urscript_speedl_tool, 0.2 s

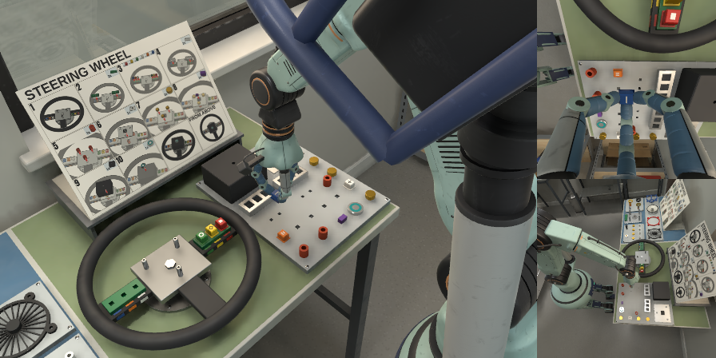R -10 704 729, -2 100 -2, -25 1 97, 13, tips 0 -18 146, 16 9 146, -6 3 146. Base. Camera 823, -3 68 74, 100 5 0

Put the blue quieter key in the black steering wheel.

speedl(in_tool([0.185, -0.065, 0.006, 0.01, 0.05, 0.00]), a=5)
rq_move(255)
set_thumb([0.000, 0.000, 0.000])
set_index([0.000, 0.000, 0.000])
set_middle([0.000, 0.000, 0.000])
set_base([0.000, 0.000, 0.00])
